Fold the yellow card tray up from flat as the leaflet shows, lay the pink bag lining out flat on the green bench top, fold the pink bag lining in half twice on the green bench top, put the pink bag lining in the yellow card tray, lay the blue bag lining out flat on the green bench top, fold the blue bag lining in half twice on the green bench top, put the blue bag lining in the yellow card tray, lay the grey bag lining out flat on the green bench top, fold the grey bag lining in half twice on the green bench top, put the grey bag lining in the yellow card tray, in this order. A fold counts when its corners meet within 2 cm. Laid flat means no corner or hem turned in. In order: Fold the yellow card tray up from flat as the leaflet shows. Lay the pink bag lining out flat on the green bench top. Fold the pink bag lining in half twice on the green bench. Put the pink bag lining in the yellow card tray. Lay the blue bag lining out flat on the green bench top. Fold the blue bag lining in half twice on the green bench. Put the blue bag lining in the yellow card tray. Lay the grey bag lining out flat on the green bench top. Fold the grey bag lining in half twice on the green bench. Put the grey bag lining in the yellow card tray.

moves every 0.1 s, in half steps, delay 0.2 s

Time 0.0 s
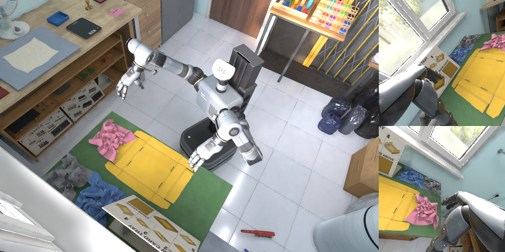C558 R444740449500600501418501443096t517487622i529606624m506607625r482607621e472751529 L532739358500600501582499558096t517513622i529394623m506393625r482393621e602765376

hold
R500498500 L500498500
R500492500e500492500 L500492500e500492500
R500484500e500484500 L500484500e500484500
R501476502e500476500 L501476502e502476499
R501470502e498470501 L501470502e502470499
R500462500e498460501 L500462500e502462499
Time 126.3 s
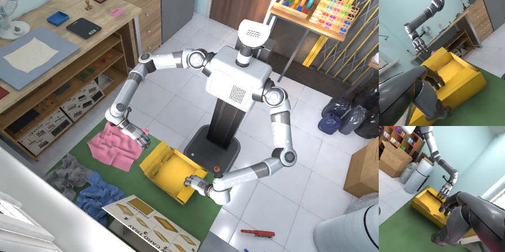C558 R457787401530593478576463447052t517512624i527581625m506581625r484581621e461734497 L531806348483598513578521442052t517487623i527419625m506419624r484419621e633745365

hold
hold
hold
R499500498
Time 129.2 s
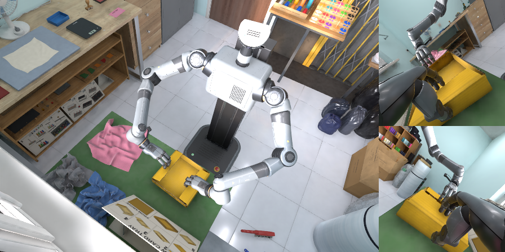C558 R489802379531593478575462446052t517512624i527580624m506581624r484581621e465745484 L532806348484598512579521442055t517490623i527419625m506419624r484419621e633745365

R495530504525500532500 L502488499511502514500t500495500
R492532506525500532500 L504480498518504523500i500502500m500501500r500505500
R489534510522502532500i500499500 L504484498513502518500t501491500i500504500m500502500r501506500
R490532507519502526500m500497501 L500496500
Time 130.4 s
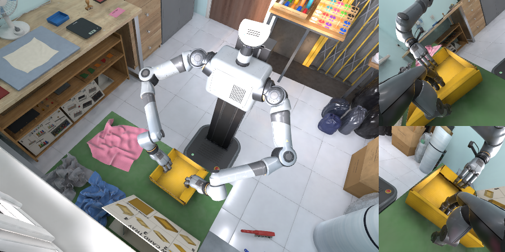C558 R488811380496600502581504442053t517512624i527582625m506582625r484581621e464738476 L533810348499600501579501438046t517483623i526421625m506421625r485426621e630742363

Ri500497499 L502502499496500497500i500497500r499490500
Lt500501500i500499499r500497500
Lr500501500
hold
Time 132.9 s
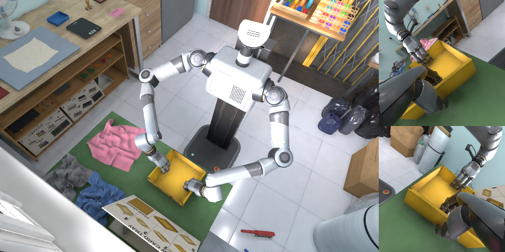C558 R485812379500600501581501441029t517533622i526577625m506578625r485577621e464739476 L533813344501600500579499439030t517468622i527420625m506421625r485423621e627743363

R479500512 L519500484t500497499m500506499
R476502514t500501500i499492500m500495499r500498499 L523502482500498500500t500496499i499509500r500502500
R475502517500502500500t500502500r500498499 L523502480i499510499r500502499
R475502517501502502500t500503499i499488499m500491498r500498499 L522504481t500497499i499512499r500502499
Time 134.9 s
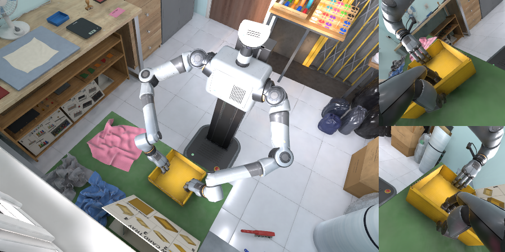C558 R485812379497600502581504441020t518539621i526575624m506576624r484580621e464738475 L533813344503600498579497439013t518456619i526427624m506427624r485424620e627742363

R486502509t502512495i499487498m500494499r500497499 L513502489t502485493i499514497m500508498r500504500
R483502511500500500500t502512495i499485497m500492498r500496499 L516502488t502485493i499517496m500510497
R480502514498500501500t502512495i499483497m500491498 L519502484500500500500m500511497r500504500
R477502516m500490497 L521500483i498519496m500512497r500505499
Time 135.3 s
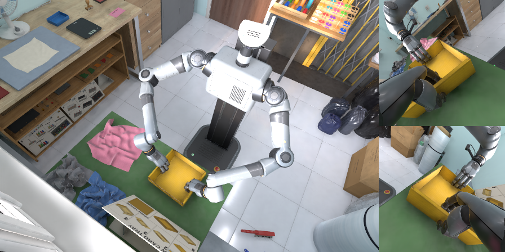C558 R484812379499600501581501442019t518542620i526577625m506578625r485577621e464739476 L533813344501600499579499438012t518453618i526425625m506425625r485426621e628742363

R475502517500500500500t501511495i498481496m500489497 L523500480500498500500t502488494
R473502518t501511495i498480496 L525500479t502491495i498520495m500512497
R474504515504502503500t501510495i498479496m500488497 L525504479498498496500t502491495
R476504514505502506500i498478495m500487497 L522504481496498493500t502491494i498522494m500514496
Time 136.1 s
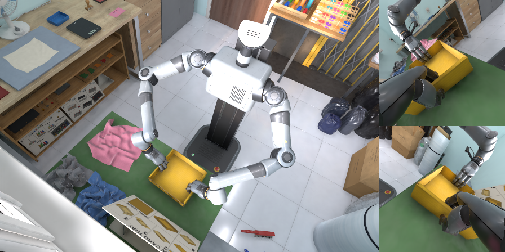C558 R482812381500600500581500442006t519555614i526577625m506578625r485578621e463738478 L536813343500600500578500438004t519445615i526425625m506425625r485426621e629742363

R485504505t501504498r500495499 L512504488
R495504498t501504497i498476494 L502504495
R505504493501500502500t501506497i498476494r500495499 L492504502497498499500
R514504489500500500500t502510494i498476493m500487496r500496500 L484502508500498500500t502487492i498522494m500513496
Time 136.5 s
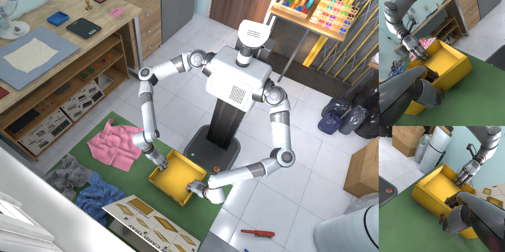C558 R483812381497600502581504442005t519554615i526575625m506575625r485576620e463738477 L535813343503600498578496438004t518447616i526426624m506427625r485427621e628742363

R513502489t502514492i498480494m500490497r500496500 L485502510t503484491r500503500
R509502491t503519489i499482495m500493498r500496500 Lt503481489i499517495m500509497r500502500
Rr500496500 Lt504479488i499515496m500507498r500504500
Rt504521488m500495499r500496500
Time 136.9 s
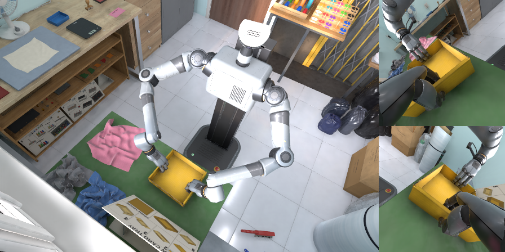C558 R484812380497600502581504441004t518548618i525568624m506569623r485571620e464739475 L534813344503600498579496439004t518451618i526431624m506431624r485430620e627742363

Ri499485496r500496500
R520504486499498498500r500496499 L504502503501498502500r500504499
R535502476498496496500r500495499 L520502499502496504500
R548502470498494496500t504522487m500496499 L530502497502496504500t504478487
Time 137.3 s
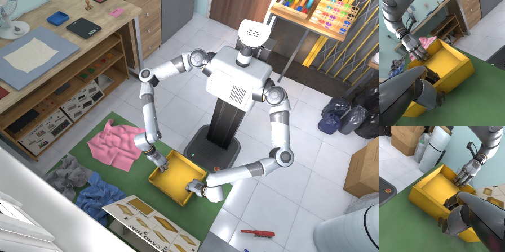C558 R484812379497600502581504442004t518548618i525568624m506569624r485569621e464739475 L535813343503600498580496439004t518452618i525431624m506431625r486432621e628742363

R551500468498492496500 L531500496504496503500r500504499
R554500469498492496500e512504465 L532500498504494503500t504477486
R553500467498494496500t505524485r500496499 L530500499504494503500
R542500477498496496500 L517498503m500505498
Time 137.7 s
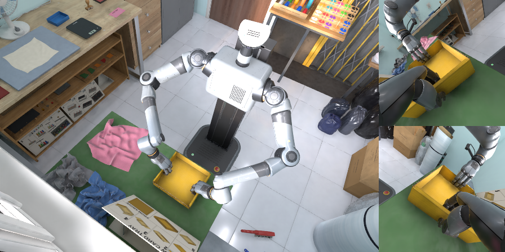C558 R492812374499600501584502445004t518546619i525566624m506567624r486567620e466740470 L543813341501600499582498443004t518452618i525432624m506432624r486433620e636741364

R527500487t504521489i499484494m500494498 L497500508t505476485
Rr500496499
L486500509501500502500t504479488i499516494m500508496r500504499
Rt504523487i499486495 L486500509m500507497
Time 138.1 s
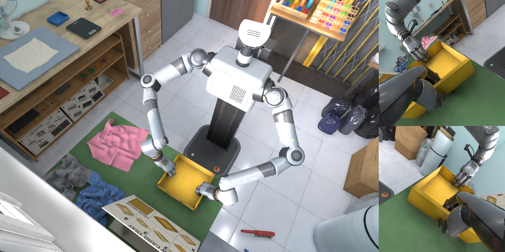C558 R496812372499600501584501446004t517544619i525564624m506565623r486566620e467741467 L547813340501600500583499444004t518453619i525433624m506433624r486434620e640741364

Rt503521489i499489496m500497498r500498500 Lt503481490i499513495r500503499
R513502494498498496500t501509496i500495498m500499499r500499500 L488500508502502504500t501491496i500505499m500502500r500501500
Rt501500500i500501500m500501500r500501500 L488500508503502505500t500499500i500498501m500498501r500499500
R513504494496500495500t500499500i500502500m500502501r500502500 L488502508504500505500t500499500i500497501m500497501r500497500
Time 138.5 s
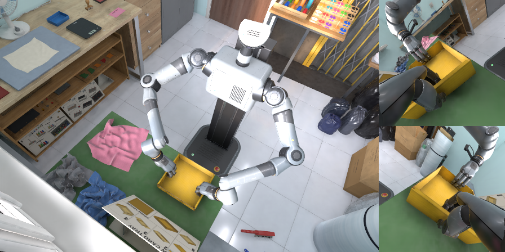C558 R496811372500600500585500447005t517543620i525564623m506565623r486565620e467741468 L547812341500600500583500444004t517456620i525435623m506435623r486435620e640741364

R511502495497500495500i500503501m500503501r500503500 L487500506504500505500t500499499i500496501m500496501r500496500
R507470496499500498500t500502499i500503501m500503501r500503500 L491468504501500502500t501498498i500496500m500496500r500496500e505482493
R505428497502500504500t501500499i500505500m500505500r500505500 L494428505498500496500t501500498i500495500m500495500r500495500
R504424505502512504500t501486501i501511501m500511501r499510500 L503422505497488495500t500515501i501489500m500490500r499490501
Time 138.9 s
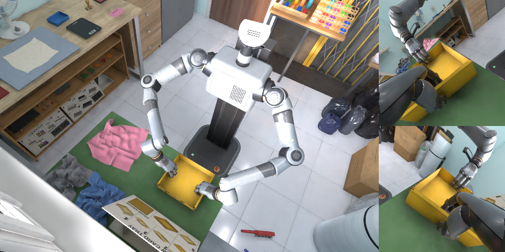C558 R497810371502600499585498447014t516536622i525566624m506567624r486567620e466741468 L545810341498600502583503444014t517462621i526431624m506431624r485432620e640740364

R502452517501526502500t501477501i501513501m500512501r499512501 L513450509499474498500t500524502i501489501m500489501r499489501
R496476524501534502500t500477502m500508501r499508501 L521476507500466500500t500525502i501492500m500493500r499493501
R493486523500536500500t500488501i500503500m500502500r500503500 L524486504500464500500t500513501i500498500m500498500r500498500
R495492522500536500500t500498501 L524490504500464500500t500503501i500502500m500501500
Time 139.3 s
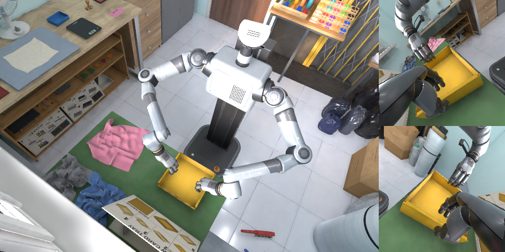C558 R497798374500600500575500434045t517518623i526579625m506579625r485579621e463735475 L548799342500600500591500458045t517482623i527420625m506420625r485421621e648734364

R495492522500534500500 L522492505500466500500
R497494517500522500500 L515494504500476500500
R499496507500510500500
hold
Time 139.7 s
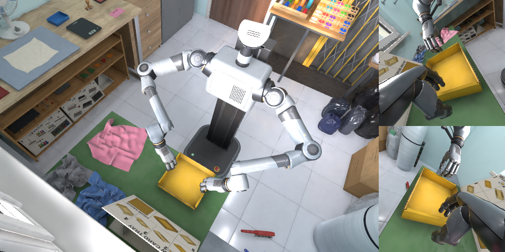C558 R496797379500600500558500419047t517515624i526578625m506578624r485579621e461734483 L552797343501600500598500480047t517485624i526422625m506421625r485421621e657730367

hold
L500500500
hold
hold
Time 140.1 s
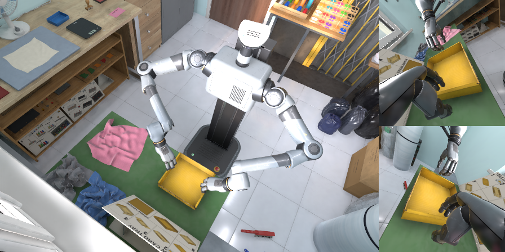C558 R496797378500600500557500418047t517515624i526578625m506578624r485579621e461734483 L552797343501600500598500481047t517485624i526422625m506421625r485421621e657730367

R501500502
R501500502
hold
hold
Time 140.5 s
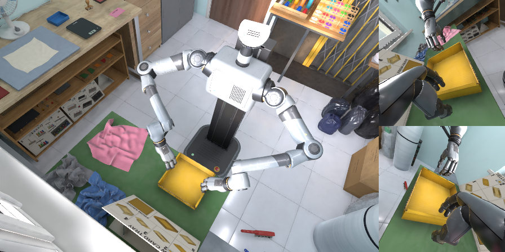C558 R496796379500600500557500418047t517515624i526578625m506578624r485579621e461733484 L552797343501600500598500481047t517485624i526422625m506421625r485421621e657730367

R498510496500498500500 L500512500498498501500
R495520494500496500500 L500522500
R496522495 L500526500
R499518498 L499520498
R500512500 L500512500
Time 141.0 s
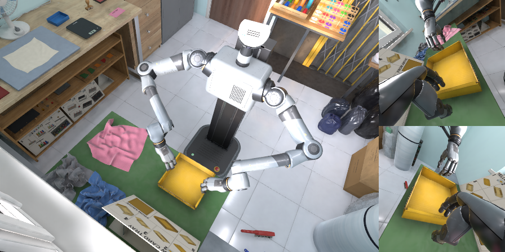C558 R495799378500600500558500419047t517515624i526578625m506578624r485579621e461735482 L552800343500600500598500482047t517485624i526422625m506421625r485421621e657732367

Rm500501501
L502510499502500499500
hold
Rm500502502
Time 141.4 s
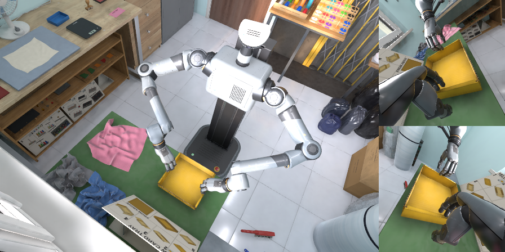C558 R495800378500600499559499419046t517515624i526578625m506577624r485579621e462735482 L552801343499600499598501482046t517485624i526422625m506422624r485421621e656733368

R499502503t500497500i500502500m500505502r500502500 L503502501501498497500t500503500i500497500m500495502r500498500
R500472504503506501500t500492500i501508500m500512502r499508500e492478506 L504470503501494497500t500508500i501492500m500488502r499492500
R500440509502512499500m500513501 L502438508501490497500m500487501
R502436517500520500500m500507500 L502436517499480498500m500494500e521460501
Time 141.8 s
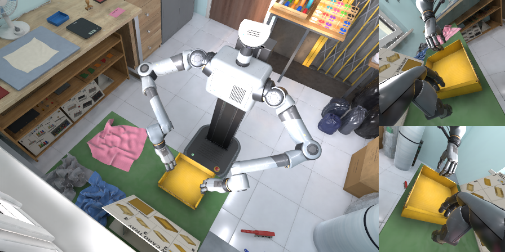C558 R495799378500600500558500419048t517514624i526579625m506579625r484580621e461734483 L552800343499600500599501483049t517486624i526421625m506421625r484420621e657731368

R504458527501528502500m500500499 L504456527500472500500m500500499
R503472530501534502500m500497499 L503468530500468500500
R502474528500536500500 L502472528500466500500m500502500
R504476527500534500500 L502474526501466502500m500501500
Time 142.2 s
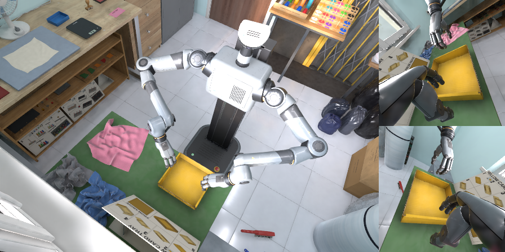C558 R495788382500600500543500410063t517508624i527586625m506588625r484587621e459729490 L553789347500600500600500499063t517493624i527414625m506412625r484413621e662725369

R502478528500534500500 L502476528501466502500
R502484528500534500500 L503482530500466500500
R502488528498534501500 L503486530499466503500
R502494528496534502500 L502492528497468504500
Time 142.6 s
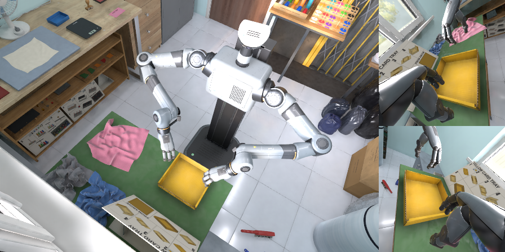C558 R496783388500600500519500402063t517507624i527586625m506586625r484587621e460728497 L553783353500600500597500524063t517493624i527414625m506413625r484413621e666725372

R504498527496534500500 L502498528497468504500
R505504529496534500500 L502504528498468505500
R503508530494534501500 L502508528498468505500
R502508528495534503500 L504510527495468504500
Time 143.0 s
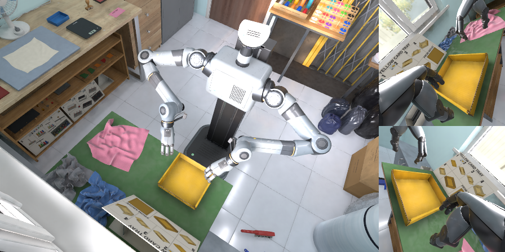C558 R496782394499600497493497400063t517507624i527586625m506586625r484587621e461730503 L554782359497600498588503547063t517493624i527414625m506413625r484413621e668731374

R502510528495532503500 L502510528495468504500
R504510527494532501500 L502510528496468506500
R505510524494530501500e525552519 L503508525496470506500
R503506516496520502500e522548514 L503506514497480504500
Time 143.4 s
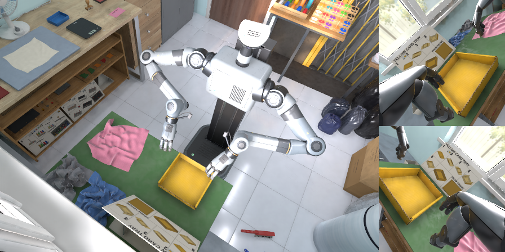C558 R497784400497600493469492405063t517507624i527586625m506586625r484587621e464735508 L554784364494600494574508567063t517493624i527414625m506413625r484413621e666741378

hold
hold
hold
R500500500
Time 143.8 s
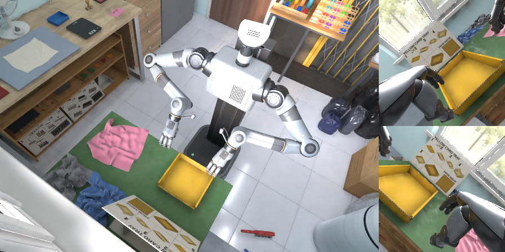C558 R497785402496599491457490410063t517507624i527586625m506586625r484587621e467742510 L555785367493599492565511575063t517493624i527414625m506413625r484413621e665745379

hold
Li500499500
Lt500505500i501494501m500497500r501507499
L500500500t500512500i501487501m500490501r502524491
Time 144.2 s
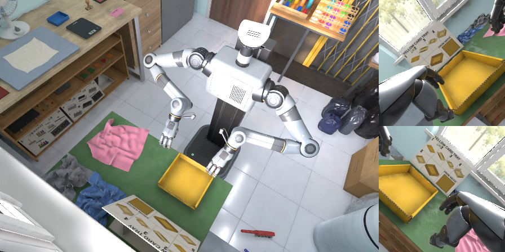C558 R497785402496600491458490410063t517507624i527586625m506586625r484587621e467741510 L555785367493599492565511575063t517493624i527414625m506413625r484413621e665745379

Lt500517499i501486500m500484501r503541470
Lt500515498i501487498m500483500r503539455
Lt500509498i501492498r501522457
Lm500494499
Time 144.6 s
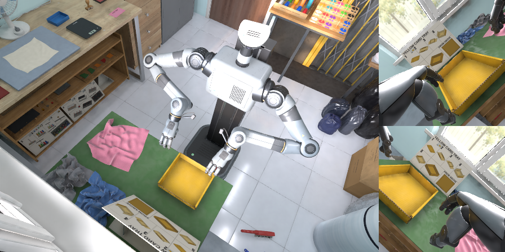C558 R497785402496600491458490410063t517507624i527586625m506586625r484587621e467741510 L555785367493599492565511575090t517507624i528400625m506401626r486447603e665745379

hold
Lr500500496
Rt500499500i500501500
Rt500495500i501506501m500503500r501493499
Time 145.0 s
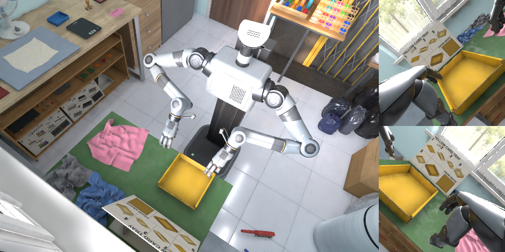C558 R497785402496600491458490410063t517507624i527586625m506586625r484587621e467741510 L555785367493599492565511575096t517513622i529394623m506393625r487460567e665745379

Rt500488500i501510501m500510501r502471489
Rt500483498i502516499m500517500r503459470
Rt500484498i501514498m500517500r502462456
Rr501481458
Rr500494475
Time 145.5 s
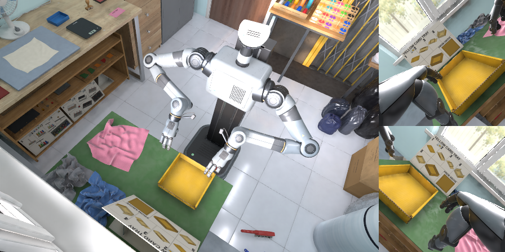C558 R497785402496600491458490410089t517494623i528600625m506599625r487552602e467741510 L555785367493599492565511575096t517513622i529394623m506393625r487460567e665745379

hold
Rr500500497
Rr500500498
hold
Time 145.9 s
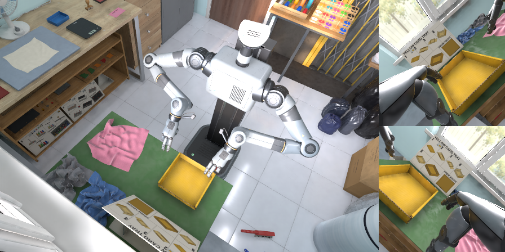C558 R497785402496600491458490410096t517487622i529606623m506606625r487540567e467741510 L555785367493599492565511575096t517513622i529394623m506393625r487460567e665745379

hold
B500500498
B500500493
B500500485
B500500476
R499500503e512520505 L498500501e496516511 B500500469
